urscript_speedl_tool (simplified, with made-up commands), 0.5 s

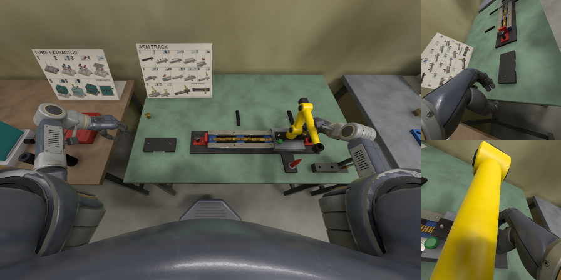R 464 634 375, -19 98 5, 24 0 97, 14, tips 5 33 122, 25 61 125, 6 63 125, -10 42 57, -22 41 51. L -428 612 346, -1 100 -1, -86 -1 -50, 32, tips 15 -23 125, 23 -70 125, 6 -70 126, -10 -40 66, -21 -39 59. Base. Head 0 62. Camera 746, 0 88 47, 100 0 0

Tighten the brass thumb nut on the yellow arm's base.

right: speedl(in_tool([0.000, 0.001, -0.003, 0.00, 0.00, 0.00]), a=5)
right: rq_move(255)
right: set_thumb([0.004, 0.002, 0.000])
right: set_index([0.000, 0.000, 0.000])
right: set_middle([0.000, 0.000, 0.000])
right: set_ring([0.000, 0.000, 0.000])
right: set_little([-0.001, 0.002, 0.000])
left: speedl(in_tool([0.000, 0.000, 0.000, 0.00, 0.00, 0.00]), a=5)
left: rq_move(169)
left: set_thumb([0.000, 0.000, 0.000])
left: set_index([0.000, 0.000, 0.000])
left: set_middle([0.000, 0.000, 0.000])
left: set_ring([0.000, 0.000, 0.000])
left: set_little([0.000, 0.000, 0.000])
set_base([0.000, 0.000, 0.000])
set_head([0.00, 0.00])
